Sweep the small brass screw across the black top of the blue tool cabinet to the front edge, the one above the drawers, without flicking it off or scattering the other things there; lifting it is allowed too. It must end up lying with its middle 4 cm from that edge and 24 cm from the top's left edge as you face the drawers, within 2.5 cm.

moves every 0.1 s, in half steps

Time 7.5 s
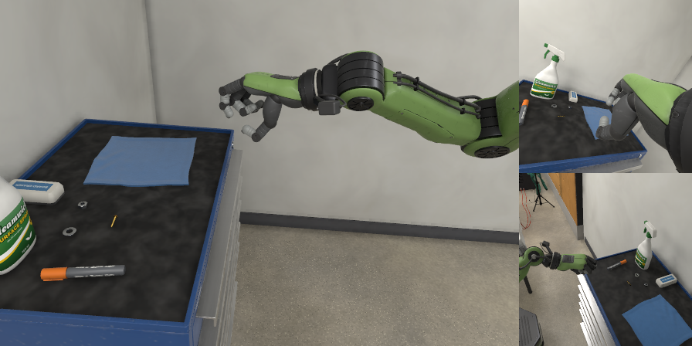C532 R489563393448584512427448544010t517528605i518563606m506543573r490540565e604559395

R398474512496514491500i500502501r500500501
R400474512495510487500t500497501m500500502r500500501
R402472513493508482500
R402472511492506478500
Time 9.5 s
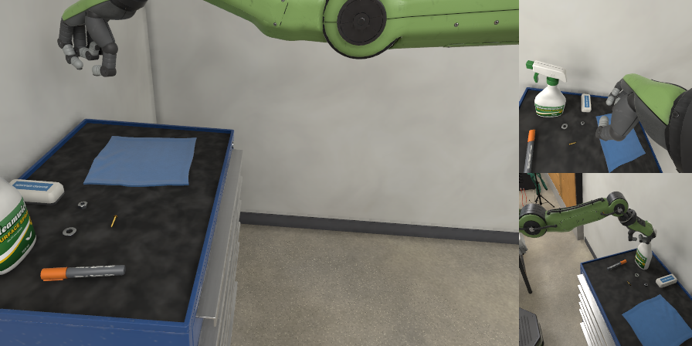C532 R433545392488599493414493550015t517526606i517568608m506543575r490540566e530512366

R500518500e500516500
R500526500e500524500
R500532500e500532500
R500540500e500538500
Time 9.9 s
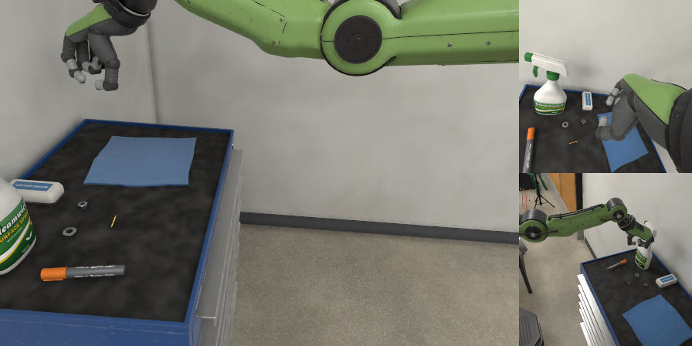C532 R433551392488599493414493550015t517526606i517568608m506543575r490540566e531517366

R500546500e500542500
R500546498e500544500
R500542498e500540500
R500534500e500534500
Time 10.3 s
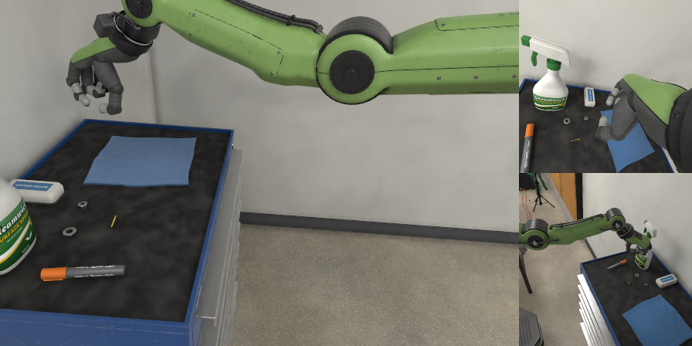C532 R433561392488599493414493550015t517526606i517568608m506543575r490540566e531526366

R500532500e500532500
R500530500e500534500
R500536500e500538500
R500540500e500540500
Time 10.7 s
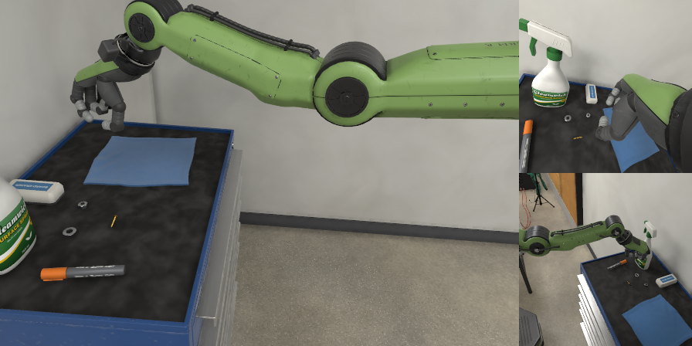C532 R433568392488599493414493550015t517526606i517568608m506543575r490540566e531534366

R500540500e500540500
R500540500e500542500
R500542498e500544500
R500540498e500542500
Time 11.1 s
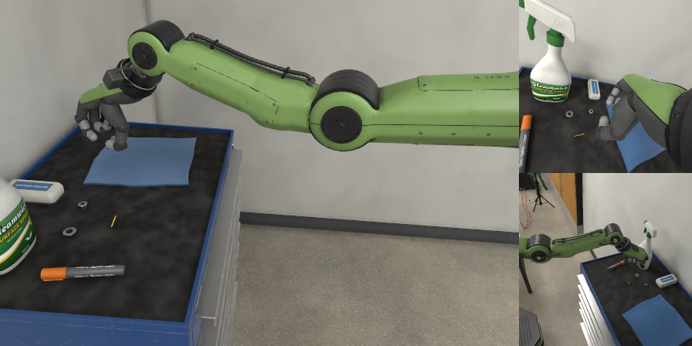C532 R433578392488599493414493550015t517526606i517568608m506543575r490540566e531543366

R500538500e500538500
R500538500e500538500
R500540500e500540500
R500540500e500540500
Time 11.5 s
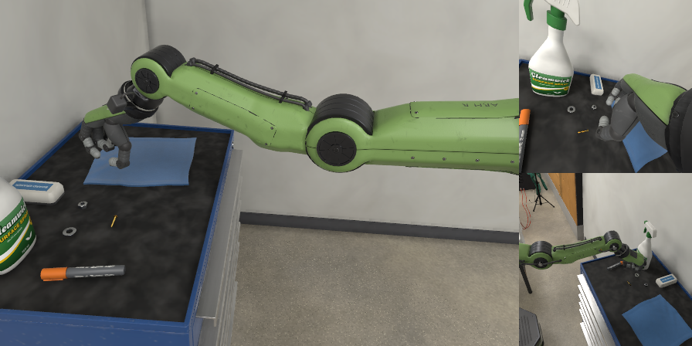C532 R433587392488599493414493550015t517526606i517568608m506543575r490540566e531552366

R500542500e500540500
R500538500e500540500
R500540498e500542500
R500540500e500540500
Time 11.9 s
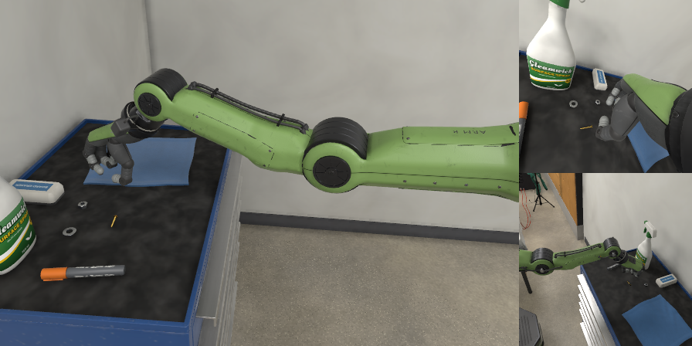C532 R433596392488599493414493550015t517526606i517568608m506543575r490540566e531561366

R500540500e500540500
R500542500e500542500
R500540500e500542500
R500540500e500542500
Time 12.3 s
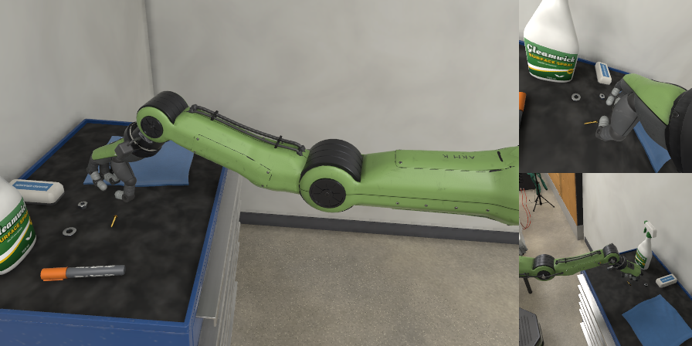C532 R433605392488599493414493550015t517526606i517568608m506543575r490540566e531570366

R500542498e500544500
R500542498e500542500
R500538500e500538500
R500534500e500536500
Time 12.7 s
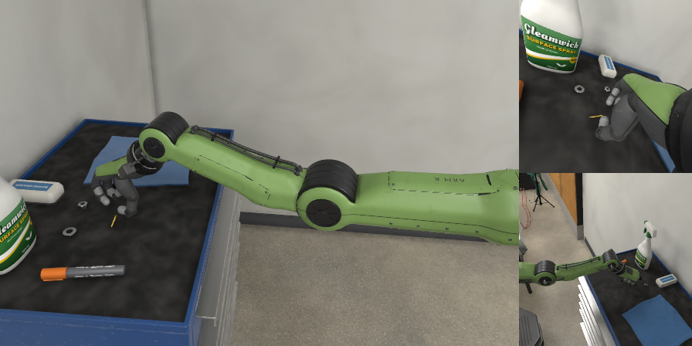C532 R433613392488599493414493550015t517526606i517568608m506543575r490540566e531579366

R500528500e500534500
R500520500e500528500
R500514500e500516500
hold
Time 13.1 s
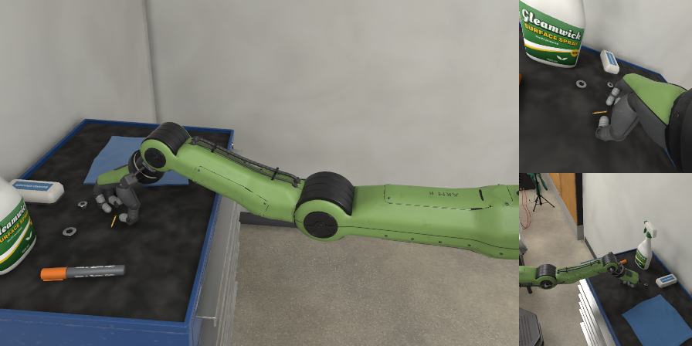C532 R433618392488599493414493550015t517526606i517568608m506543575r490540566e530585366

hold
hold
hold
R498504500500498498500
R496506497500496498500
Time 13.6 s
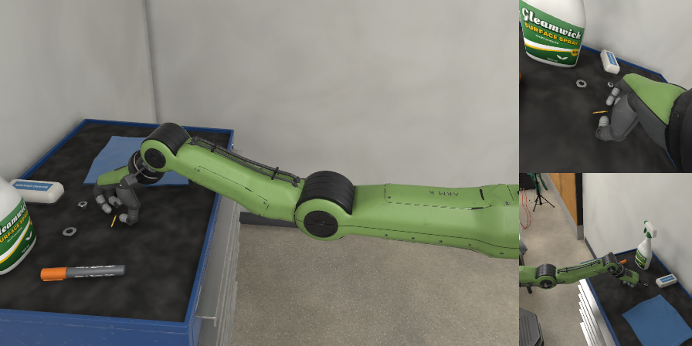C532 R433618392489599493414494550015t517526606i517568608m506543575r490540566e530584366

R495508497500496498500
R494510499500494498500
R494510499500494498500
R498508498500496498500
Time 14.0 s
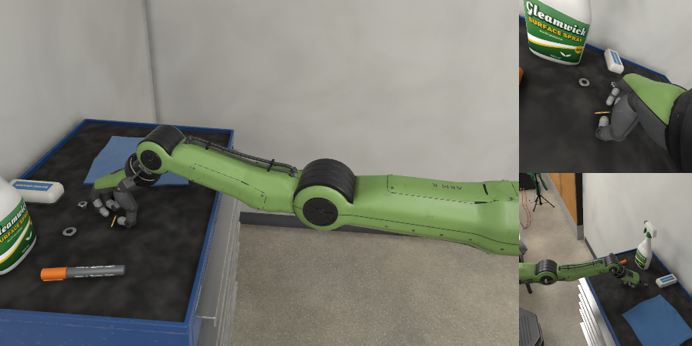C532 R432620392491599493412495547015t517526606i517568608m506543575r490540566e529578365

R500510498
R500512500
R500516500
R498500500
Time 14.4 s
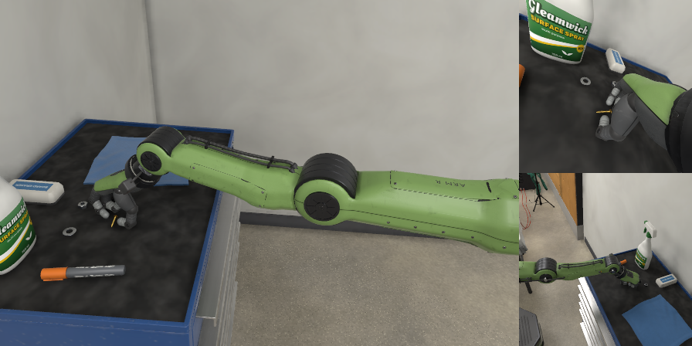C532 R432621391491599494411495546014t517526605i517568608m506543575r490540566e529576365

Rt500499502
hold
hold
R500502500
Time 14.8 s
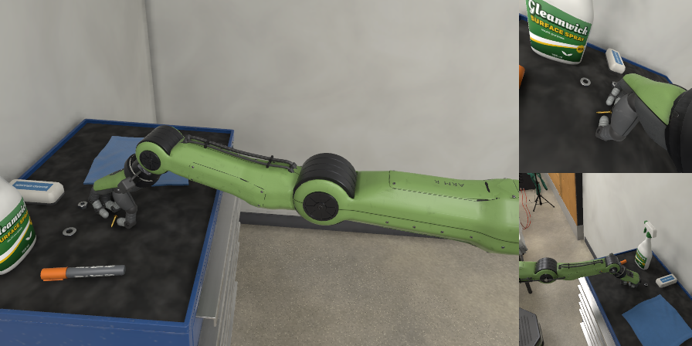C532 R432621391491599493411495546015t517526606i517568608m506543575r490540566e529576365

hold
Rt500505500i500495500
hold
Rt501504500i501495500
Rt501502500i501495500
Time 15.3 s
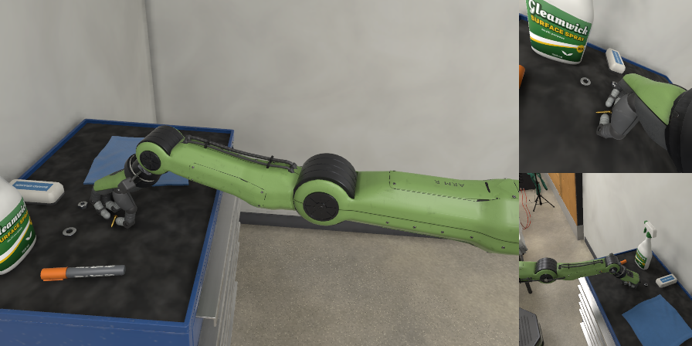C532 R432621391491599493411495546008t517530606i518563608m506543575r490540566e529576365

Ri501495500
Rt500502500i500495500
Rt500503500i500495500
Rt500504500i500495500
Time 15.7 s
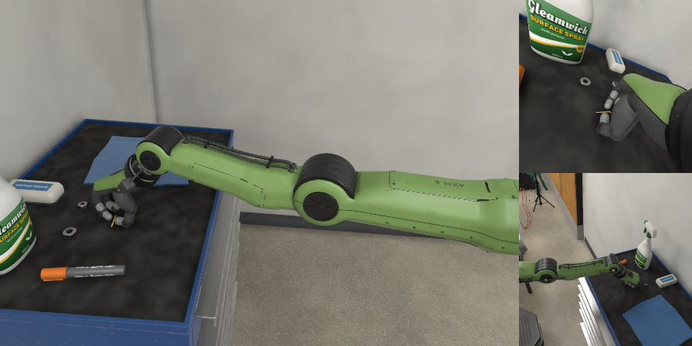C532 R432621391491599493411495546003t518532606i518558608m506543575r490540566e529576365

Rt500504500i501494499
Ri501495499
R500502500t500503500
Rt500503500
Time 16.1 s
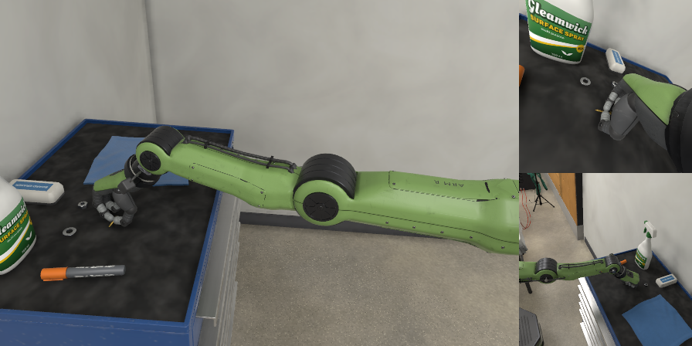C532 R432621391491599493411495546000t518536606i519552608m506543574r490540566e529576365

R500504500t500499500
Rt500500499i500498499m500500499r500500499
R500506500t500502499i500496498m500500497r500500497
Rt500502499
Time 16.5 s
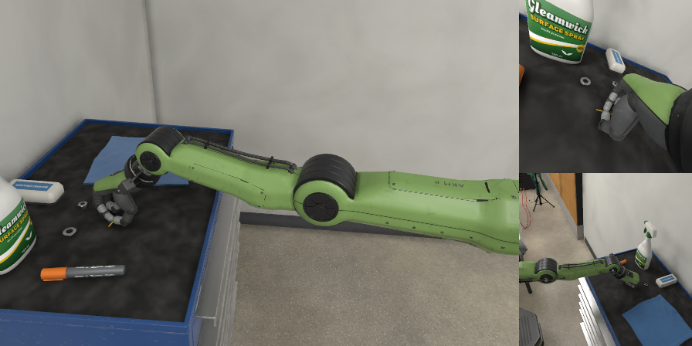C532 R432621391491599493411495546000t518536605i519551607m506543573r490540565e529576365

Rt500503499m500500497r500500497
Rm500500497r500500497
R500506500m500500497
Rm500500497r500501497
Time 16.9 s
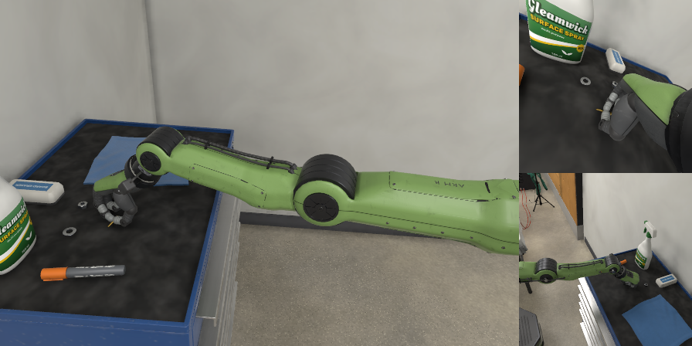C532 R432621391491599494411495546000t518537605i519551607m506543569r490540560e529576365

hold
Rm500500497r500501498
hold
Rm500501498r500501498
R504504501502500498500
R514502503502502498500
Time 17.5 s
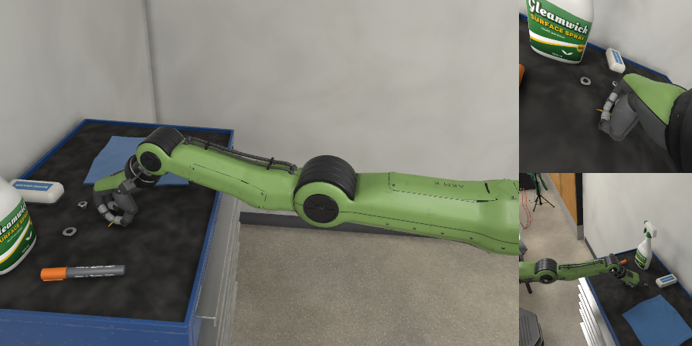C532 R432621391491599494411495546000t518537605i519551607m506544565r490542557e529578365

R524502503503504496500
R536502503503504495500
R550502504503506495500
R562502506503508495500
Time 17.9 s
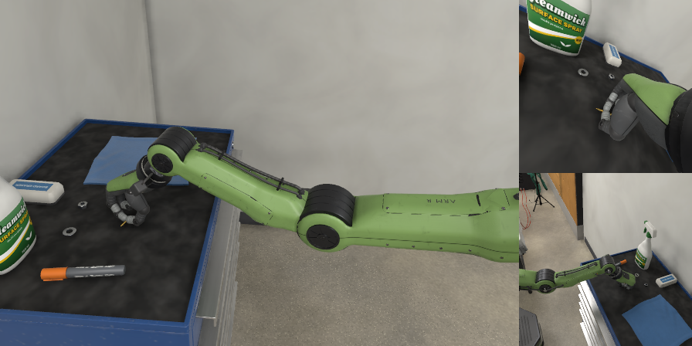C532 R440621392494600497413496549000t518537605i519551607m506544565r490542557e533594367

R570502506502510492500
R573502504502510492500
R574502507504510493500
R572502506504508493500
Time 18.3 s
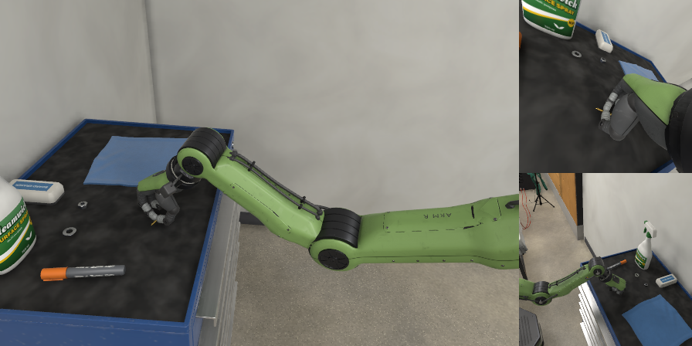C532 R455621394498600499417498555000t518537605i519551607m506544565r490542557e541607371

R566502505503508495500i501496498m500500499
R554504505503508495500
R540504504
R526504503501504496500
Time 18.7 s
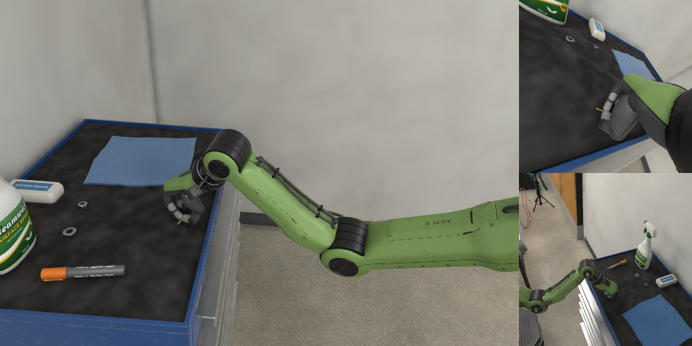C532 R467621396500600502419499559000t518537605i520551607m506544564r490542557e547614374

hold
hold
hold
R502502500t500502500i500498499
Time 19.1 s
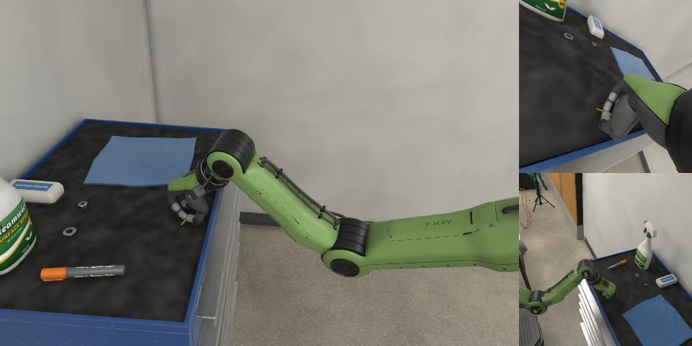C532 R468621396501600502420499560000t518537605i520551607m506544564r490542557e548615374

Rt500501500i500499500
R502500500t500498500i500501500
R500498500t500497500i500503500
R500492500t500496500i500504500
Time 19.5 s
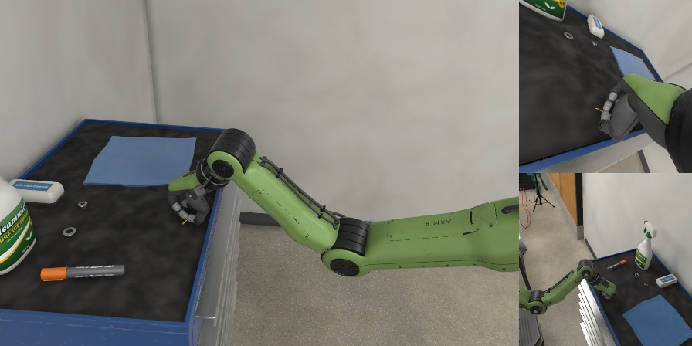C532 R469621396501600502420500560000t517535606i520552607m506544564r490542557e548614374

R500480500t500493500i499511500m500500503r500499502
R500460500t500496500m500499506r500499505
R500442500t500499500m500499507r500499505
R498430500498500502500t500501501i499502501m500500506r500499506
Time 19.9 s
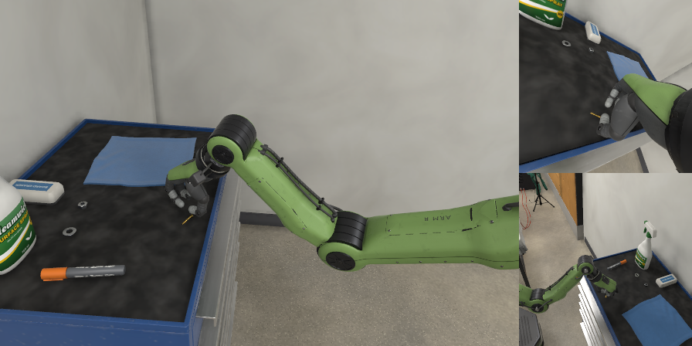C532 R468615396501600502420500560007t517530606i519562607m506543569r490541560e545610375

R498430500m500500504
R500442500i499500500r500499503
R502456500
R500476500500500500500r500500501
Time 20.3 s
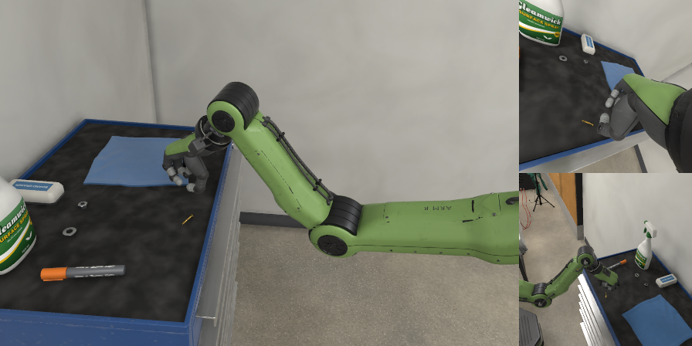C532 R468600396500600500420500560007t517531606i518563608m506543574r490540565e540602375

hold
R500500498500500500500
hold
hold
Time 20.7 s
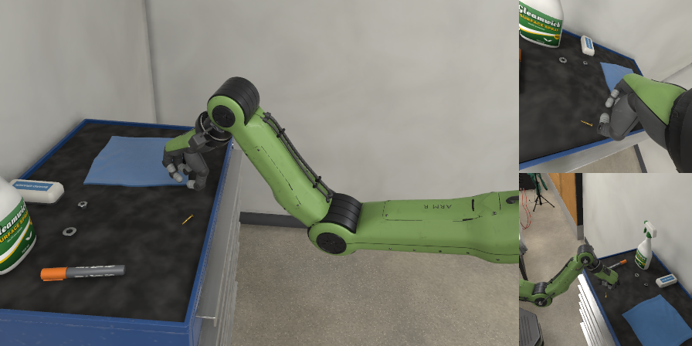C532 R468599396500600500420500560007t517531606i518563608m506543574r490540566e540602375

hold
hold
hold
hold
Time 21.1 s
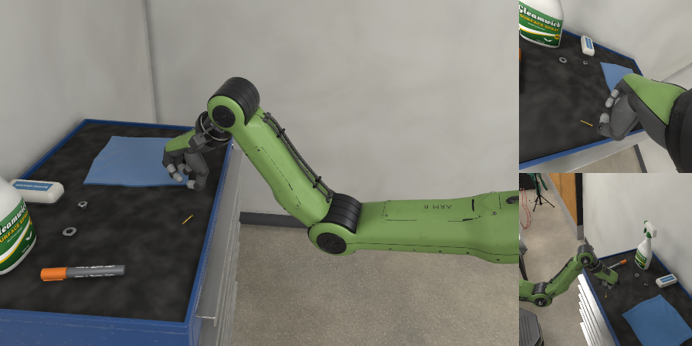C532 R468599396500600500420500560007t517531606i518563608m506543574r490540566e540602375

done
